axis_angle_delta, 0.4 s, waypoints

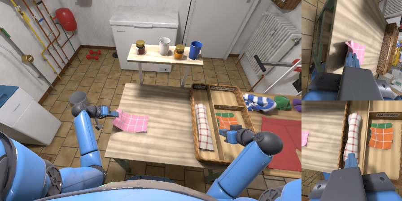R 392 -322 195, 50 18 -85, 27 -96 -4, 0. L 492 267 93, 37 -58 -73, 0 -78 62, 2. Base. Head 6 54. Camera 103 7 818, 58 6 -81, 10 -99 0

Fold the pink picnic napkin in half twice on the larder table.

right position: 0.0 0.0 0.0; gripper: 0.3
left position: -0.1 -3.0 1.2; rotation: 1.00 0.00 0.00 14.0; gripper: 0.4
base: 0.0 0.0 0.0
